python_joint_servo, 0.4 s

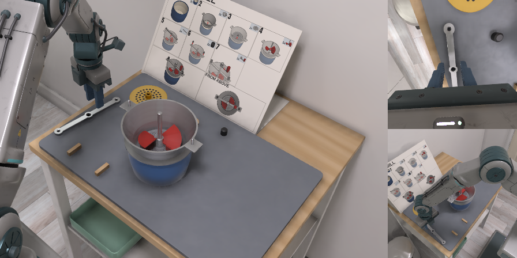R joints -28 50 8 87 -9 43 47, 546 318 61, 0 0 -100, -12 -99 0, 32. Torso joints 530. Base. Camera -14 -419 857, 58 41 -71, 62 -78 5
arm.servo_j([-0.490, 0.880, 0.136, 1.518, -0.155, 0.757, 0.815])
arm.gripper.move(0.032)
torso.move(0.530)
base.move(0.000, 0.000, 0.000)

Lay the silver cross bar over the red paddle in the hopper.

arm.servo_j([-0.492, 0.909, 0.133, 1.516, -0.159, 0.729, 0.813])
